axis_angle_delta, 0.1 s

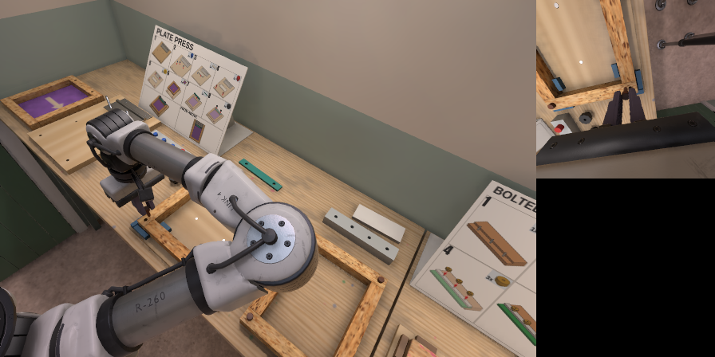R 519 184 98, 0 0 -100, -100 -4 0, 13. Base. Camera 390 -248 644, 55 39 -74, 65 -76 8

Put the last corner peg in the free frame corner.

position: -0.6 1.0 -0.9; rotation: 0.94 0.23 0.26 0.2; gripper: 0.0
base: 0.0 0.0 0.0
